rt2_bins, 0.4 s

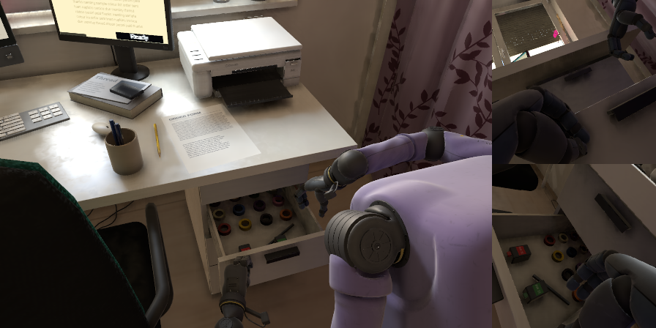R 497 182 217, -14 -1 -99, 88 46 -13, 44, tips 17 10 106, 26 70 106, 7 70 106. L 437 396 111, 67 -43 -61, -65 7 -76, 0, tips 17 -35 105, 26 -42 105, 7 -42 105. Camera -137 574 977, 73 -23 -64, -30 -95 0

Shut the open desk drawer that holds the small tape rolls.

0 128 128 128 128 128 128 118 128 128 128 128 128 128 128 128 128 188 128 131 133 122 127 255 128 128 128 128 128 128 128 128 128
